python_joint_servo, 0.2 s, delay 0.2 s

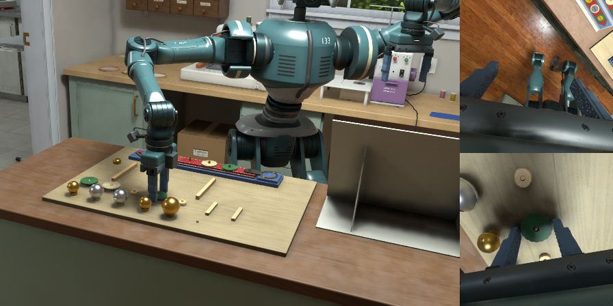R joints 92 73 -111 83 -87 72 -49, 444 -493 32, 0 0 -100, -85 53 0, 50. L joints -33 133 59 113 129 -90 56, 364 204 322, 0 0 -100, 0 -100 0, 110. Torso joints 381. Base. Camera 1588 -613 581, -90 24 -35, 23 97 6
right.servo_j([1.614, 1.271, -1.936, 1.444, -1.516, 1.252, -0.848])
right.gripper.move(0.050)
left.servo_j([-0.573, 2.329, 1.024, 1.974, 2.245, -1.564, 0.971])
left.gripper.move(0.110)
torso.move(0.381)
base.move(0.000, 0.000, 0.000)

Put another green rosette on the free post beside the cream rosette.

right.servo_j([1.622, 1.275, -1.931, 1.449, -1.517, 1.264, -0.847])
right.gripper.move(0.036)
